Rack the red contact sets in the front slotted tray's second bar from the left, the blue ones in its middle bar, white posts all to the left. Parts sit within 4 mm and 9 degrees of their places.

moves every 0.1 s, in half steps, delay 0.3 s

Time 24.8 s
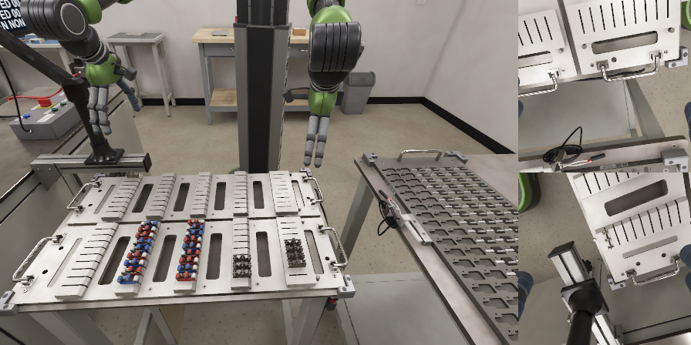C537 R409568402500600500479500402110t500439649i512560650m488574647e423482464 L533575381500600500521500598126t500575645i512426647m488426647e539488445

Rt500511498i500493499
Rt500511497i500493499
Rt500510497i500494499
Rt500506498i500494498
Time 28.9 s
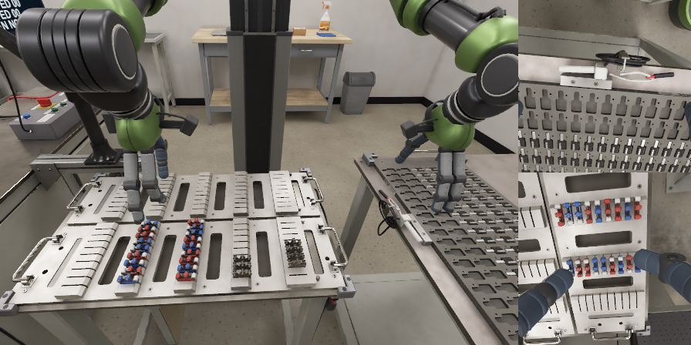C537 R455568334500600500506500400070t500466646i512531647m488574647e451482398 L580575348500600500494500600126t500575645i512426647m488426647e568489411

R489514493478542513500 L491472459468500495500
R487516493474556514500 L489458450460500495500
R486516497472570516500 L484440445452500495500
R486514505470582513500 L480424444446502493500
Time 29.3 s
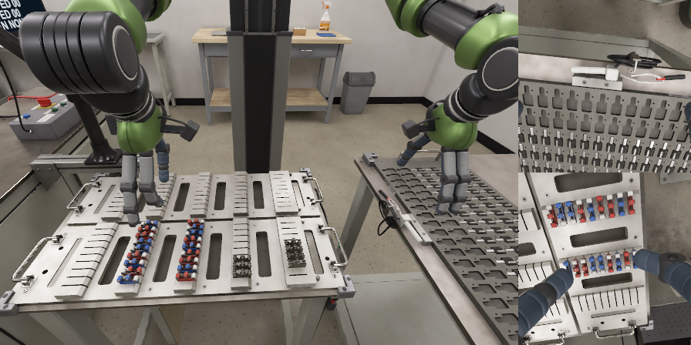C537 R455570332496600494494494400070t500466646i512531647m488574647e451487402 L579573343501600491494509599126t500575645i512426647m488426647e567493415

R490508518471590510500 L476406453442502493500
R495502532474596504500 L474394463442502494500
R500496545478596499500 L472384479441500496500
R506490555483596492500 L471378491443500497500
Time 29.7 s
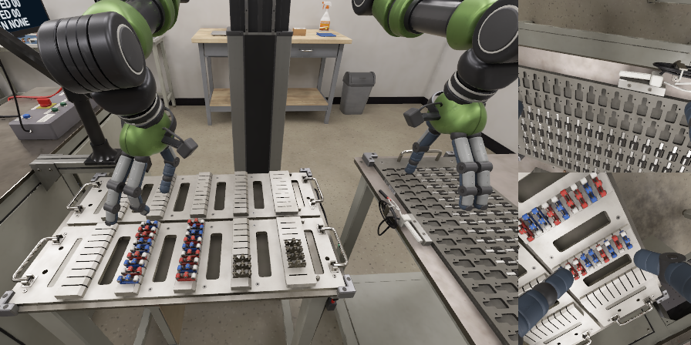C537 R452573331481597483456476414070t500466646i512531647m488574647e450498413 L577562333504593464495536593126t500575645i512426647m488426647e564502425

R513486565489594487500 L472376506447500498500
R521482569492590482500 L472376516449502498500
R527482570496580481500 L476384523455502500500
R528480564499568479500 L479396528461502499500
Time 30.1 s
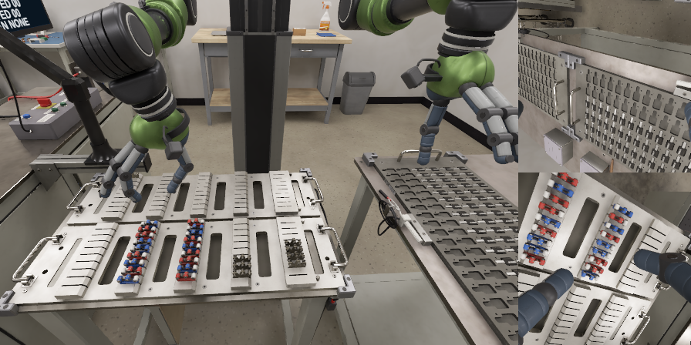C537 R452572339472595485416468455070t500466646i512531647m488574647e449509428 L572542328506575435496566575126t500575645i512426647m488426647e561510437

R526480555501554480500 L483416527469500501500
R522482544502542482500 L486434525475500500500
R517488533503530488500 L490454518482500500500
R511492521502520492500 L493468513
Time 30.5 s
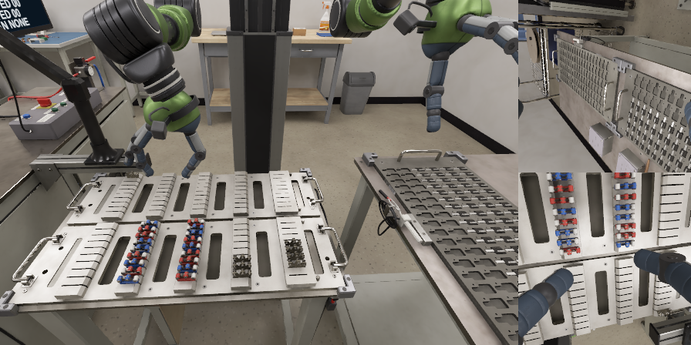C537 R457569350478597494402478499070t500466646i512531647m488574647e448516441 L568522332506556417497583556126t500575645i512426647m488426647e559515446

R507494512 L496482507494500501500
R503496505
hold
hold
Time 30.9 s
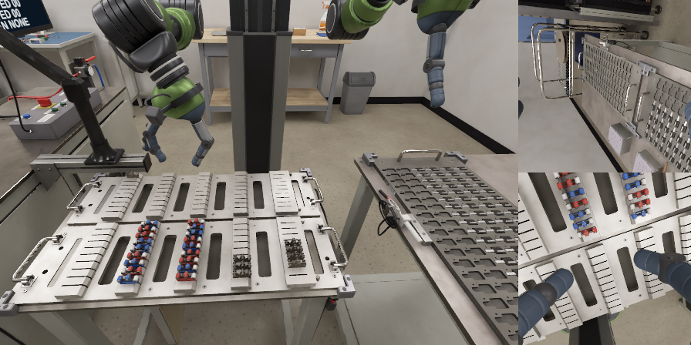C537 R460567355485599499402485517070t500466646i512531647m488574647e448517445 L566514334506548412497588547126t500575645i512426647m488426647e559516449

hold
hold
R499498504
L499498504
R499498504
R499498504
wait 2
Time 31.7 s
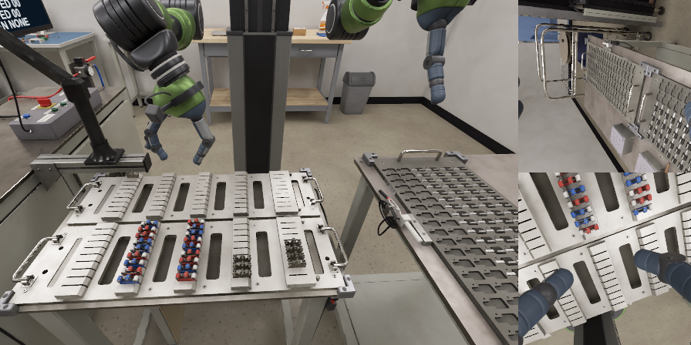C537 R460566356485599499403486517070t500466646i512531647m488574647e448517446 L566513335506547412497588547126t500575645i512426647m488426647e559516450

hold
R500502502 L501502504
R500510502e499510496 L501510504e500512498
R500524502e499526496 L501524504e501526496
R500540502e501542496 L500540502e501542496
R500554502e501550496 L500554502e500550498
R500564502e500552498 L500564502e500554502
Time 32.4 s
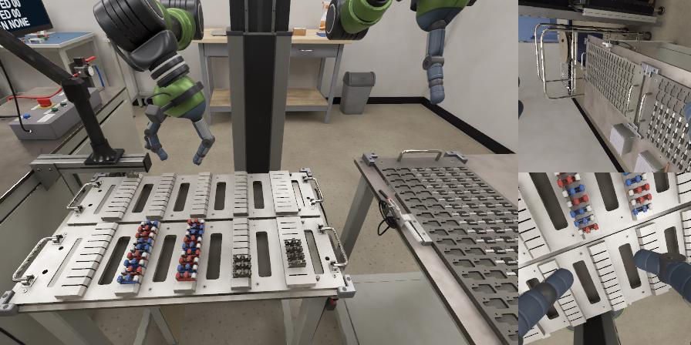C537 R460568356485599499403486517070t500466646i512531647m488574647e448519446 L566515335506547412497588547126t500575645i512426647m488426647e559518450

R501562502e500552498 L500560502e500554502
R501556502e500552498 L500554502e500552498
R501550502e501552496 L500550502e501552496
R500552502e499552496 L500552502e500552498
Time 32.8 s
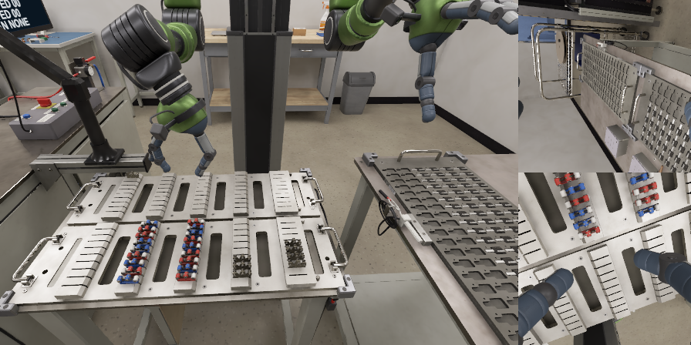C537 R460577356485599499403486517070t500466646i512531647m488574647e448528446 L566524335506547412497588547126t500575645i512426647m488426647e559527451

R500548502e499552496 L500550502e501552496
R500550502e499552496 L500550502e501552496
R500550502e499552496 L500550502e501552496
R500552502e499552496 L500550502e500552498
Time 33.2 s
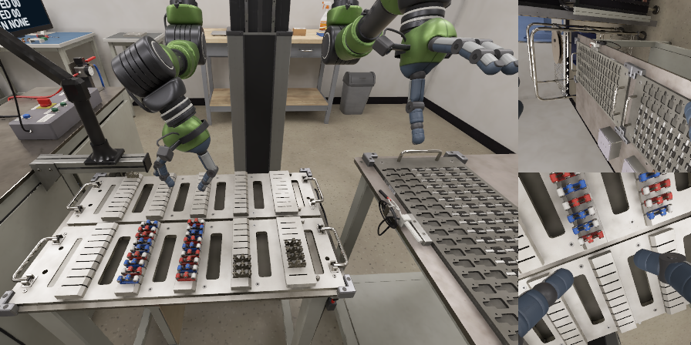C537 R460586356485599499403486517070t500466646i512531647m488574647e448535446 L566533335506547412497588547126t500575645i512426647m488426647e559534451

R500550502e499552496 L500550502e500552498
R500550502e499552496 L499550504e501552496
R500542502e499552496 L500544502e499550494
R500532502e499544496 L500532502e500542492
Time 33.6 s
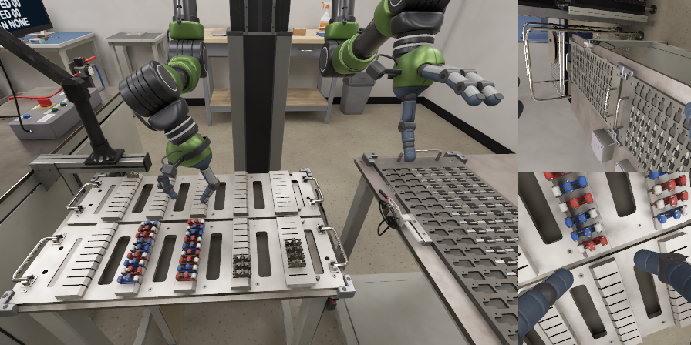C537 R460596356485599499403486517070t500466646i512531647m488574647e448546446 L566543335506547412497588547126t500575645i512426647m488426647e559545450

hold
hold
hold
L501500504
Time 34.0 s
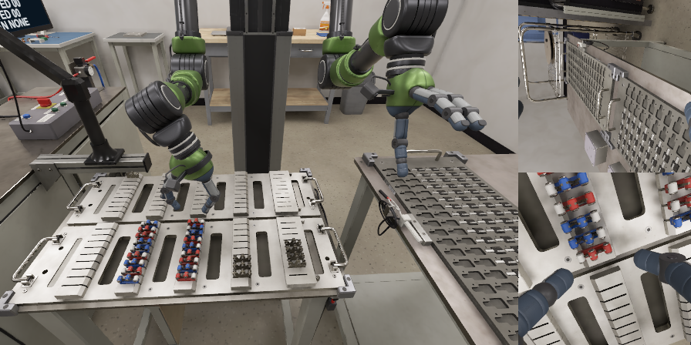C537 R460603356485599499403486517070t500466646i512531647m488574647e448554446 L566550335506547412497588547126t500575645i512426647m488426647e559553450

hold
hold
R501502504
R503506505500500498500
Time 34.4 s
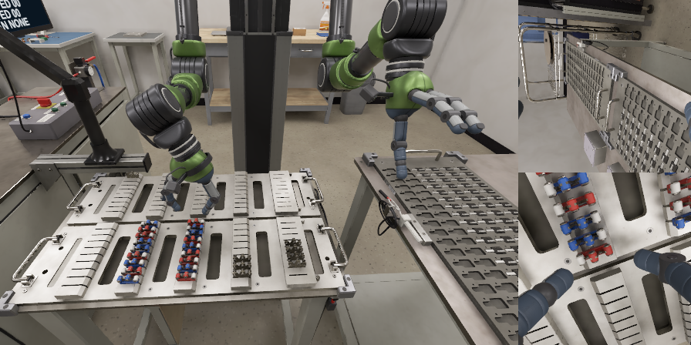C537 R460603356485599499403486517070t500466646i512531647m488574647e448554446 L566550335506547412497588547126t500575645i512426647m488426647e559553450

R504518507
R504532507
R503546507
R501554504
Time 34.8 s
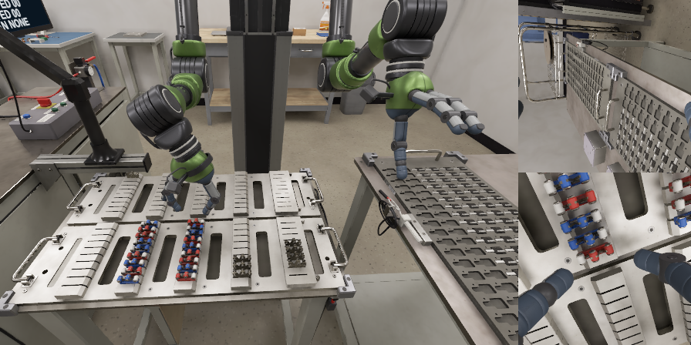C537 R461604356486599499402486517070t500466646i512531647m488574647e448554446 L566550335506547412497588547126t500575645i512426647m488426647e559553450

R500546502
R500534500
hold
R500506502
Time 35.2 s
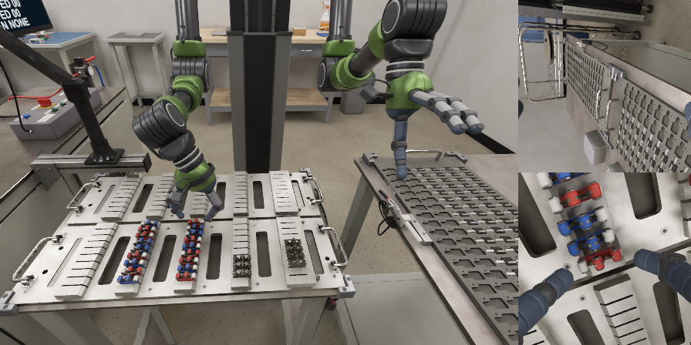C537 R461612357486599499402486517070t500466646i512531647m488574647e448555447 L566550335506547412497588547126t500575645i512426647m488426647e559553450

hold
hold
Rt500507500i500497501
hold
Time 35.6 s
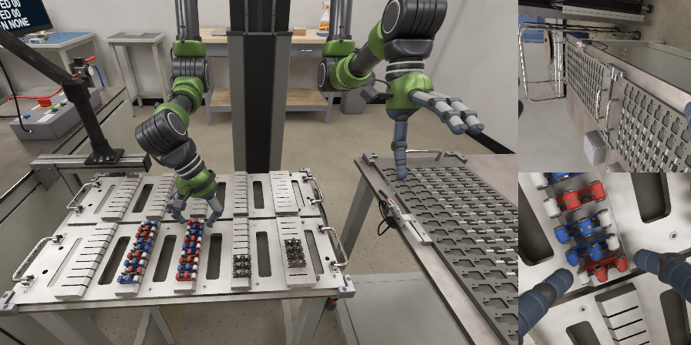C537 R461615357486599499402486517070t500466646i512531647m488574647e448555447 L566550335506547412497588547126t500575645i512426647m488426647e559553450

Ri500497501
Ri500497501
Ri500497501
Ri500496501
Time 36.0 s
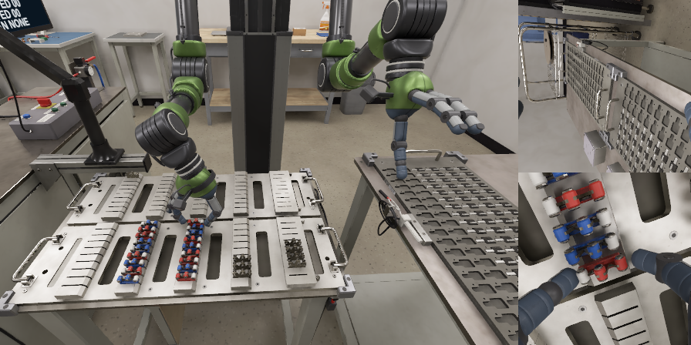C537 R461615357486599499402486517062t500472646i512529648m488574647e448555447 L566550335506547412497588547126t500575645i512426647m488426647e559553450

Ri500496501
Ri500495500
Ri500494500
Ri500494499
Rt500502499
Rt500503499
Rt500504499
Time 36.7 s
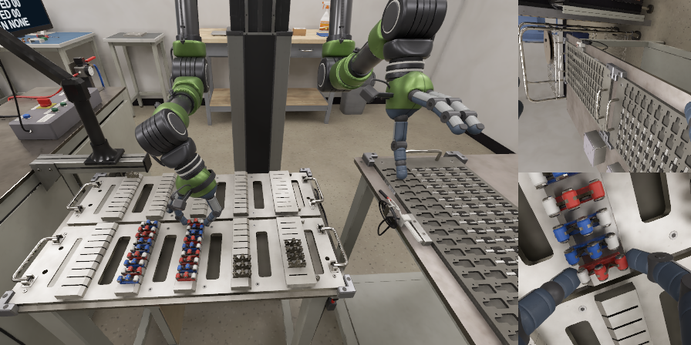C537 R461615357486599499402486517060t500472646i512524650m488574647e448555447 L566550335506547412497588547126t500575645i512426647m488426647e559553450

Rt500505499
R500492502
R500482502
R500464502
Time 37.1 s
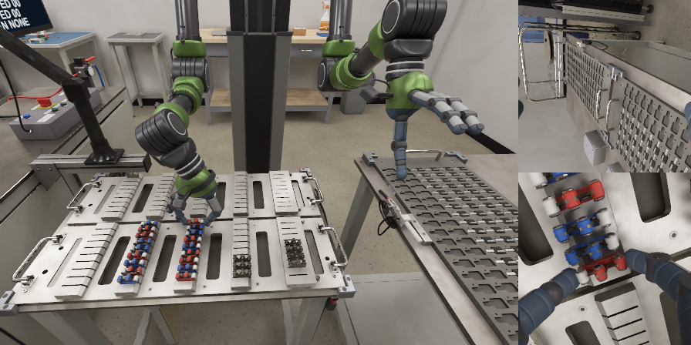C537 R461615357486599499402486517060t500472645i512524649m488574647e448555447 L566550335506547412497588547126t500575645i512426647m488426647e559553450

R501450502
R505444512
R511450523
R521464548
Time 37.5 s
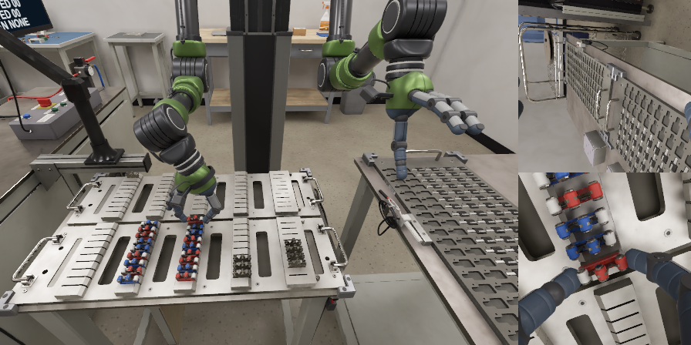C537 R461610357486599499402486517059t500473645i512524649m488574647e448555447 L566550335506547412497588547126t500575645i512426647m488426647e559553450

R532480571
R543492595
R550498608
R553498615500500498500
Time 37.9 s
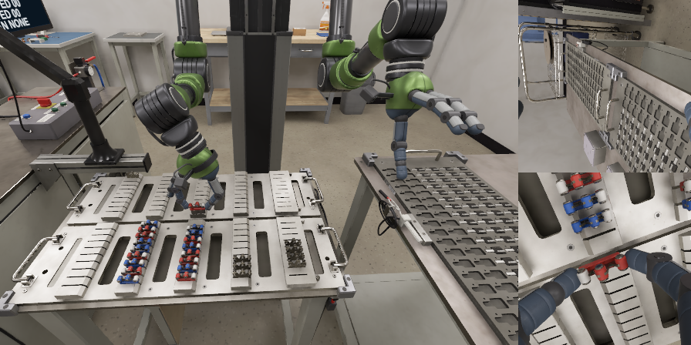C537 R464603363486599499402486517059t500473645i512524649m488574647e448556453 L566550335506547412497588547126t500575645i512426647m488426647e559553450

R554498618
R553500615
R551500613502502499500
R547500604
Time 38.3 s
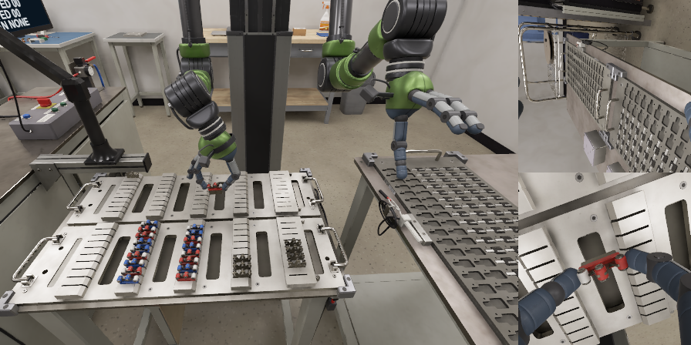C537 R473603382486599499402487517059t500473645i512524649m488574647e447559470 L566550335506547412497588547126t500575645i512426647m488426647e559553450

R542502592
R533508578500500498500
R527514562
R519522543
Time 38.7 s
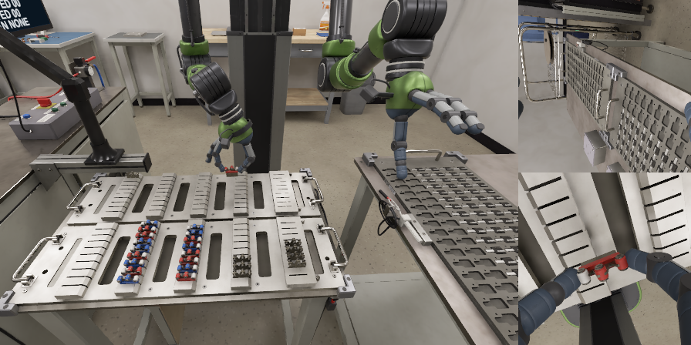C537 R482603400487599499402487518059t500473645i512524649m488574647e443558484 L566550335506547412497588547126t500575645i512426647m488426647e559553450

R513526530
R507522516
R503516507
hold
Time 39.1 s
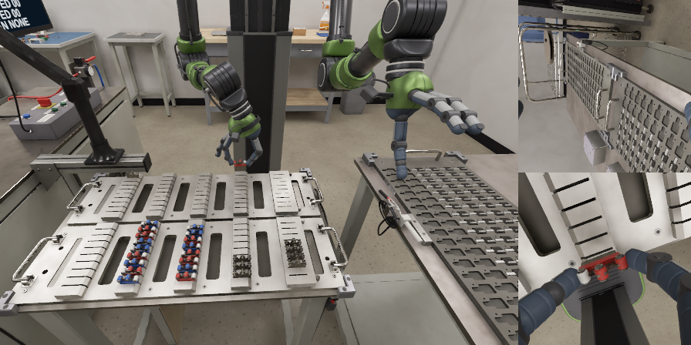C537 R486607409487599499402487518059t500473645i512524649m488574647e439557490 L566550335506547412497588547126t500575645i512426647m488426647e559553450

hold
hold
hold
hold
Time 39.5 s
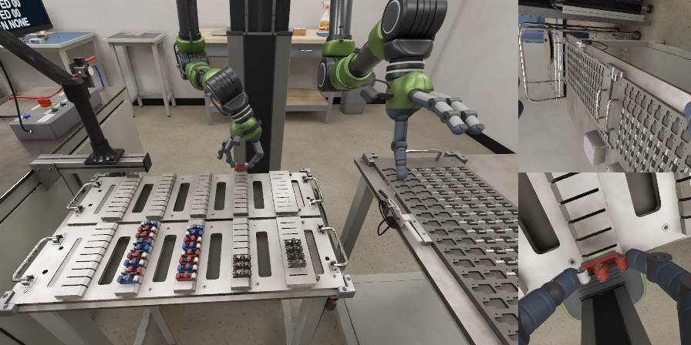C537 R486609409487599500402488518059t500473645i512524649m488574647e439557490 L566550335506547412497588547126t500575645i512426647m488426647e559553450

hold
R500498502
hold
hold
R501510502
R502518500500502500500
R502518500
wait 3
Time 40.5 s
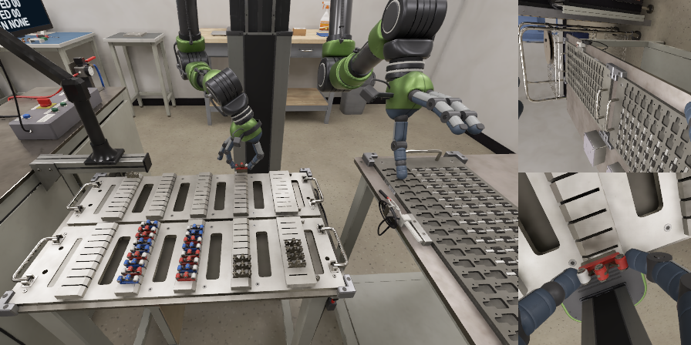C537 R487611409487599500402488518059t500473645i512524649m488574647e439557490 L566550335506547412497588547126t500575645i512426647m488426647e559553450

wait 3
R500504502
R500506502
R500506502
hold
hold
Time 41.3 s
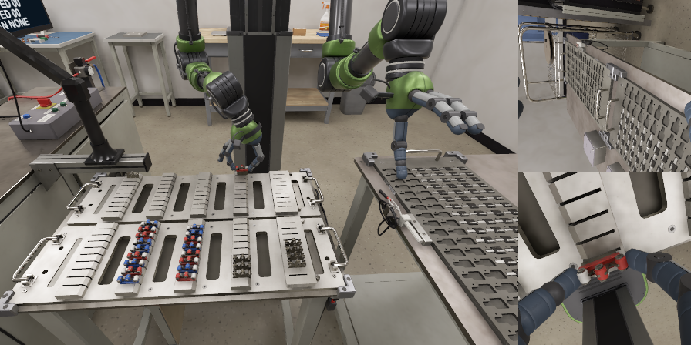C537 R487612409487599500403488519059t500473645i512524649m488574647e439557490 L566550335506547412497588547126t500575645i512426647m488426647e559553450

R500500502
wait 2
R500504502500500502500
R498508501
R498512501499500504500
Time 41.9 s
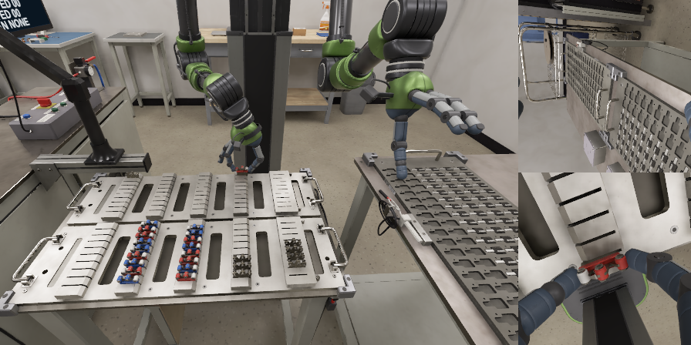C537 R487612409487599500403488519059t500473645i512524649m488574647e439557490 L566550335506547412497588547126t500575645i512426647m488426647e559553450

R500512502
R500510502
R500508502500500502500
hold
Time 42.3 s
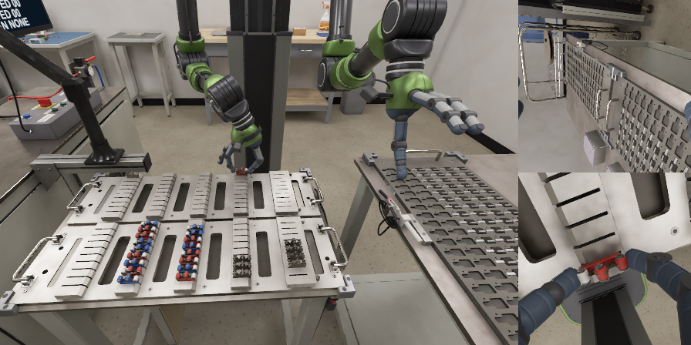C537 R486614409486599500403486519059t500473645i512524649m488574647e439557490 L566550335506547412497588547126t500575645i512426647m488426647e559553450

hold
hold
hold
Rt500492500i500506500
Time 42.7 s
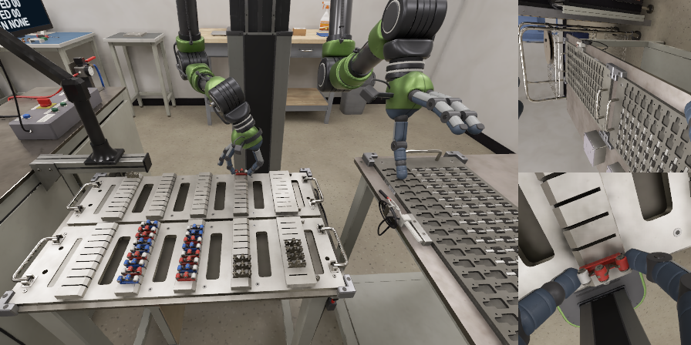C537 R486615409485599500403485519058t500474645i512524649m488574647e439557490 L566550335506547412497588547126t500575645i512426647m488426647e559553450

hold
Rt500492500
Ri500504499
Rt500499500i500503499
Rt500501500
